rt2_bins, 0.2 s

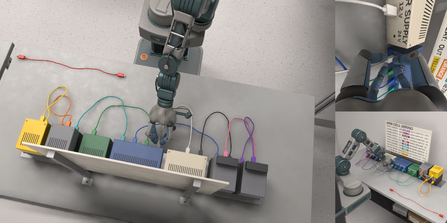R 634 81 64, 69 -2 -72, 50 -72 49, 25, tips 0 -26 156, 18 0 153, 0 18 153, -26 0 156. Base. Camera 927 152 1248, -33 -5 -94, -17 98 1

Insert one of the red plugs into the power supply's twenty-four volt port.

0 112 123 139 128 128 149 196 128 127 128 131 128 129 128 131 129 127 128 129 128 128 128
